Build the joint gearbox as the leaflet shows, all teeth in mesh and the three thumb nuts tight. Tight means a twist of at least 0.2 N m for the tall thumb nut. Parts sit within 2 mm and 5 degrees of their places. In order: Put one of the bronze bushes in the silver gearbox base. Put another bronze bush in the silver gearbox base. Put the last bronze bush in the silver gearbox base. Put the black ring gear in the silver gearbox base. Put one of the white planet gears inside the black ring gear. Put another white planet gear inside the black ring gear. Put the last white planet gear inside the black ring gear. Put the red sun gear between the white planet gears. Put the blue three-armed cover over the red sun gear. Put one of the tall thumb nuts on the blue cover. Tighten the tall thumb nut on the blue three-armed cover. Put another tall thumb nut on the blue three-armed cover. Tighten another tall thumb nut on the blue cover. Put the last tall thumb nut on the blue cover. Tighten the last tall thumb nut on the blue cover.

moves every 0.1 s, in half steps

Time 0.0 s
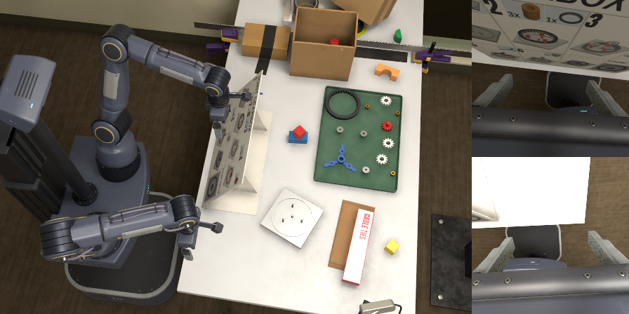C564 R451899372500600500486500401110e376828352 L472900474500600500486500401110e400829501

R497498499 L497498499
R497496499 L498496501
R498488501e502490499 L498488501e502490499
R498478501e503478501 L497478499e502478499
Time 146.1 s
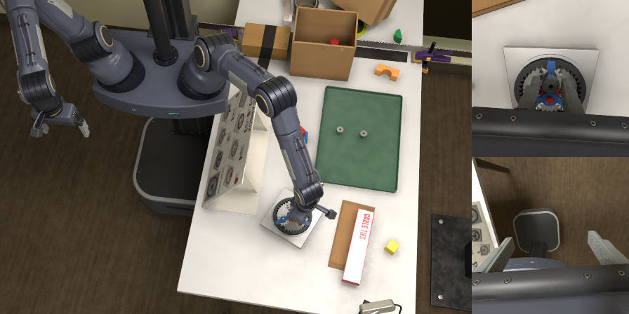C564 R364846436500600500401500514110e343774511 L537939401500600501448500414031e513820446

L498498501500390500500
L498498501500390500500
L498498501500390500500
L498498501500392500500
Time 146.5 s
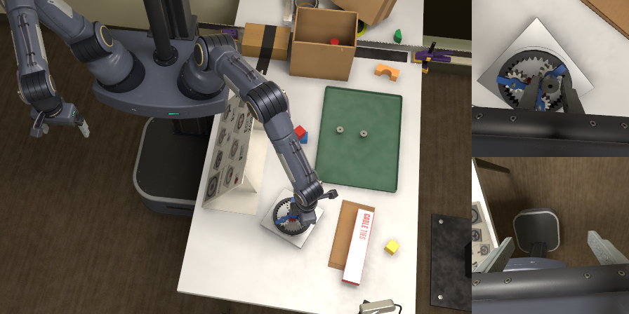C564 R364846436500600500401500514110e343774511 L537939401499600500527500404031e507820442

L499498503502390499500
L499498503502392499500
L498498501500394500469
L499498503500402500500
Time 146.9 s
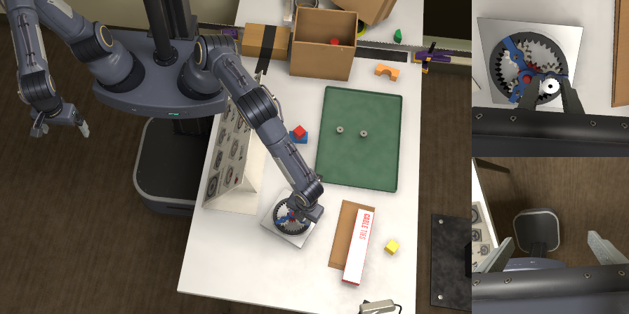C564 R364846436500600500401500514110e343774511 L537939401499600500588501452031e501821438

L499498503500416500500
L499498503499450498500
hold
L498498501502498499500
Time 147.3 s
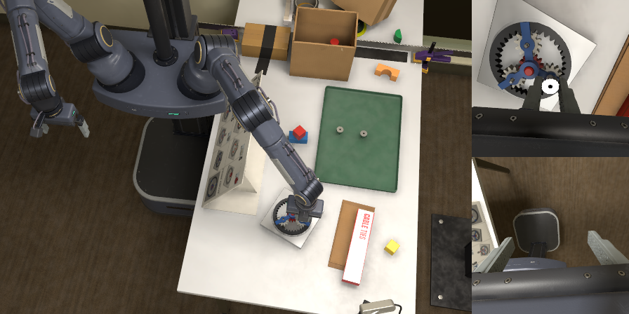C564 R364846436500600500401500514110e343774511 L537939401500600500598500481023e497822436

hold
hold
hold
L498498501498532501500
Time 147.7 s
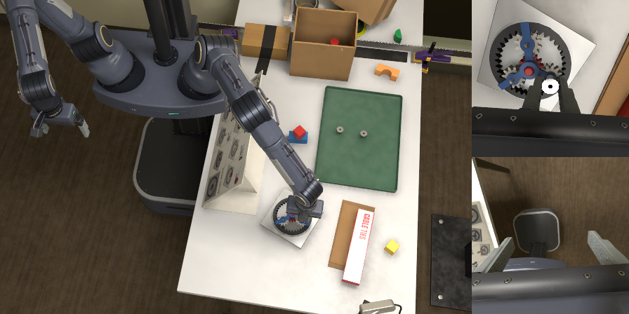C564 R364846436500600500401500514110e343774511 L537939401500600501598500478023e497822436

L498498501498566501500
L498498501498590501500
L498498501500600500500e537494519
L498498501500610500500
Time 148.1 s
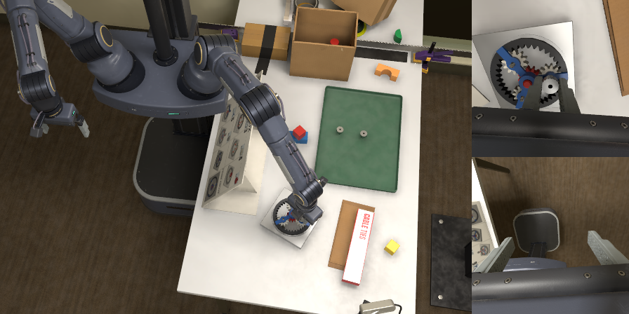C564 R364846436500600500401500514110e343774511 L537939401500600501562500421023e502821439

L498498501499608503500
L498498501499610503500
L498498501498608501500
L498498501498608501500
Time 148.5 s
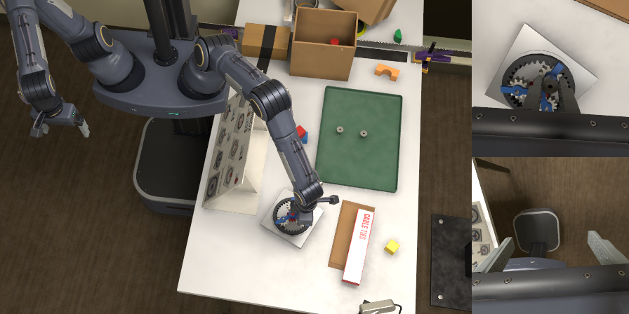C564 R364846436500600500401500514110e343774511 L537939401500600500485500401023e509820443

L498498501498610501500
L498498501498608501500
L499498503498608501500
L499498503498608501500
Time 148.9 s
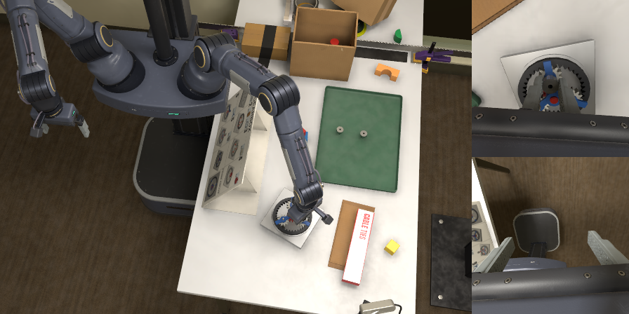C564 R364846436500600500401500514110e343774511 L537939401500600500418500443023e515820447

L499498503498610501500
L499498503500610500500
L499498503500610500500
L499498503498608501500
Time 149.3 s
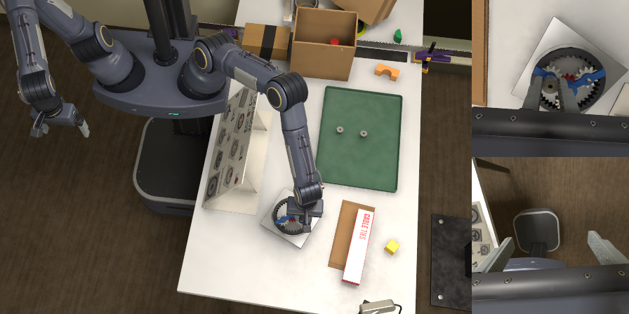C564 R364846436500600500401500514110e343774511 L537939401500600500402500522023e521821451

L499498503498608501500
L499498503500608500500
L499498503500608500500
L499498503500608500500
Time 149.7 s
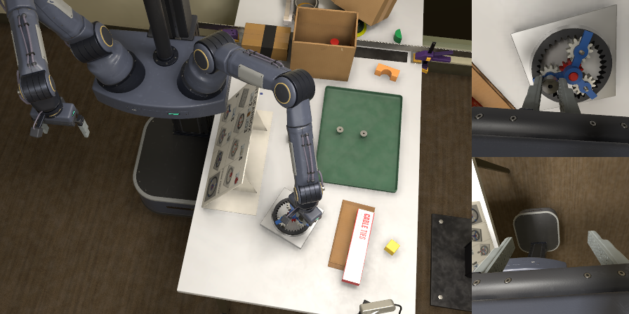C564 R364846436500600500401500514110e343774511 L537939401500600500448500585023e526824455

L499498503500610500500
L499498503500610500500
L499498503498610501500
L499498503498608501500
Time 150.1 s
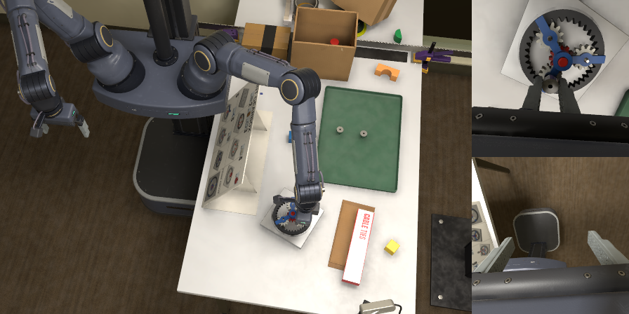C564 R364846436500600500401500514110e343774511 L537939401499600500527500596023e531826458

L499498503498608501510
L499498503500600500508
L498498501500584500500
L498498501498550501500
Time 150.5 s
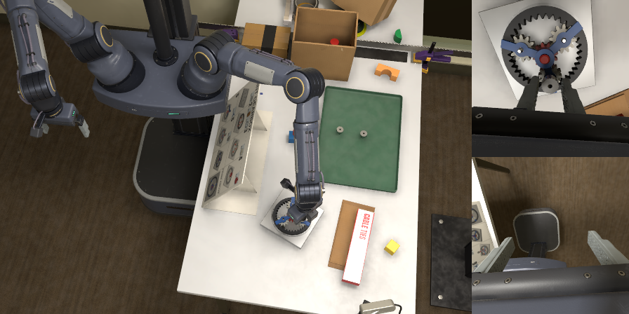C564 R364846436500600500401500514110e343774511 L537939401500600501581500559031e534829461

L498498501
hold
hold
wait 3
L498498501500468500500
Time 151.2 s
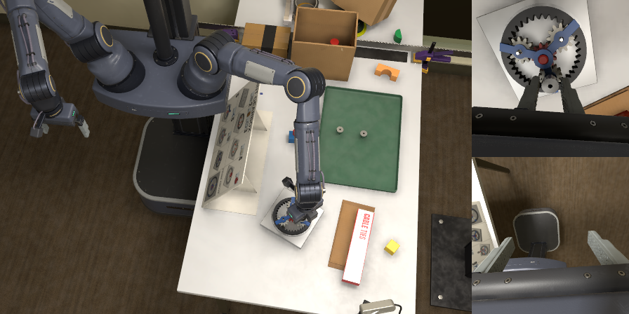C564 R364846436500600500401500514110e343774511 L537939401499600500582501557031e534830461

L499498503500434500500e493494493
L498496501501412497500
L498498501502400499500
L498498501500394500500
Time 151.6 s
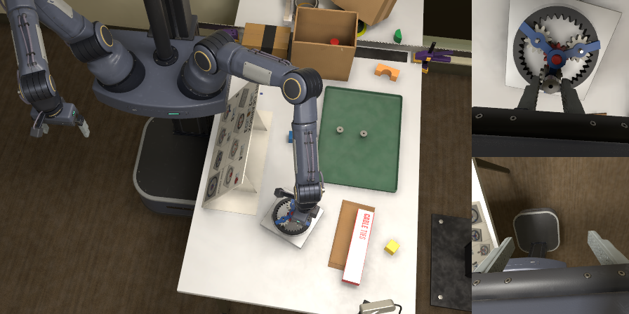C564 R364846436500600500401500514110e343774511 L537939401499600501535500594031e532827459

L499498503500392500500
L499496503500392500500
L498496501502388499500
L498498501502390499500e482494483
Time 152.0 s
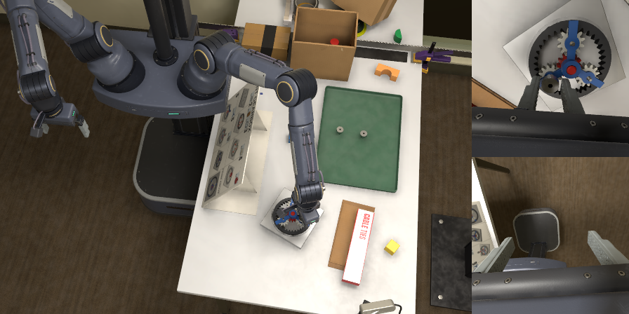C564 R364846436500600500401500514110e343774511 L537939401499600500455499589031e527824455

L498498501500392500500
L499498503500390500500
L499496503502392499500
L498498501502390499500
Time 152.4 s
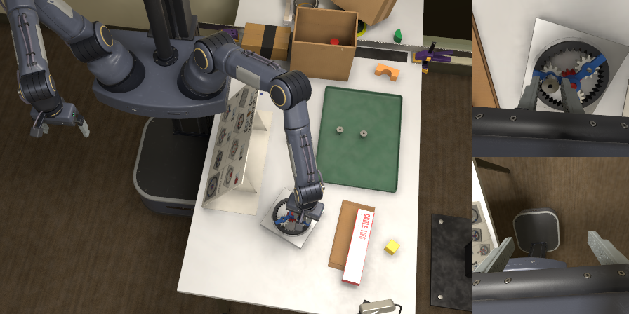C564 R364846436500600500401500514110e343774511 L537939401499600501405499530031e523822452

L498498501500390500500
L498498501500390500500
L499498503500390500500
L499498503500390500500
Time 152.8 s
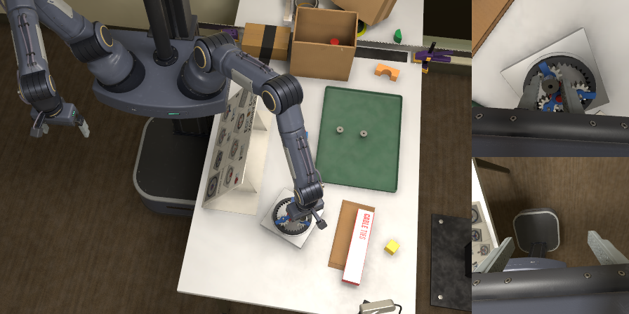C564 R364846436500600500401500514110e343774511 L537939401499600500413499450031e517820448

L499498503502392499500
L498498501502392499500
L498498501500392500500
L499498503500390500500
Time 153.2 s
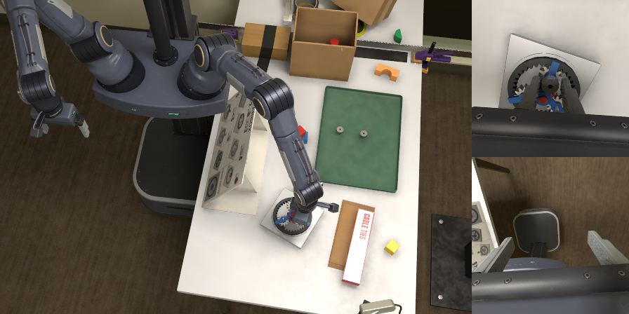C564 R364846436500600500401500514110e343774511 L537939401499600500475500403031e511820444

L499498503500390500500
L498498501500392500500
L498498501502390499500
L498498501502390499500
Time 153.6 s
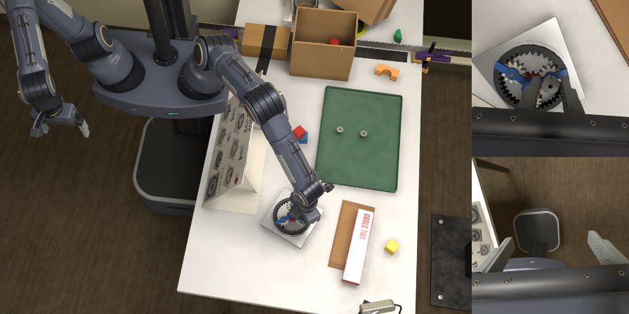C564 R364846436500600500401500514110e343774511 L537939401499600501555501416031e504821440

L498498501500394500469
L499498503500402500500
L499498503500418500500
L499498503499450498500
